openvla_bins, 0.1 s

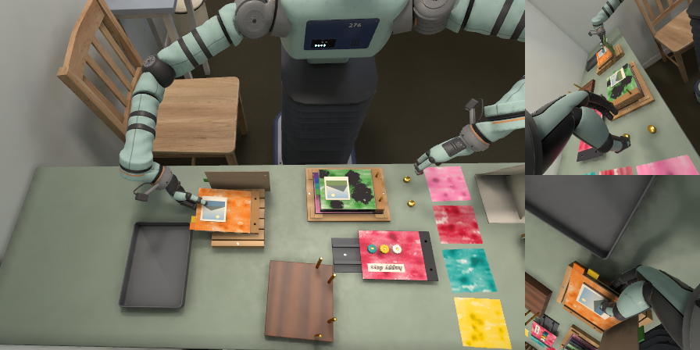R -157 78 890, 95 31 -7, -7 42 90, 12, tips 14 29 104, 19 53 105, 5 54 105. L 422 -23 838, 6 44 90, 94 -33 10, 40, tips 12 -13 105, 20 -65 105, 6 -66 106. Base. Camera 883, -5 -45 -89

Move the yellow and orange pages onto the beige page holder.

130 130 130 131 118 133 33 128 128 128 128 128 128 128 128 128 128 128 128 128 128 128 126 128 128 128 128 128 128 128 128 128 128 128 128
